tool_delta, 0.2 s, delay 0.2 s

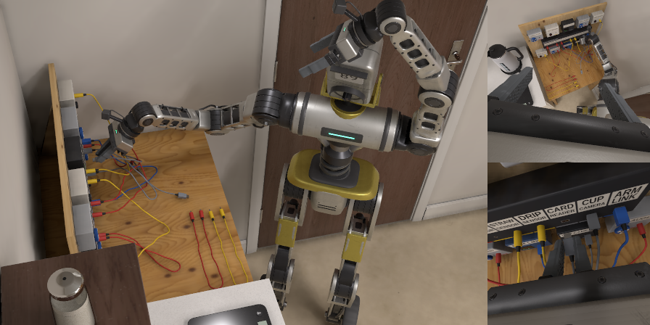R -381 1486 1465, -68 71 -18, -26 -1 97, 16. L 196 911 1232, -73 67 14, 29 12 95, 110. Base. Camera 1646, 3 71 70, 100 -5 0

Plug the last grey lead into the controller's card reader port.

R507499506500497500484 L500500500 B500500500
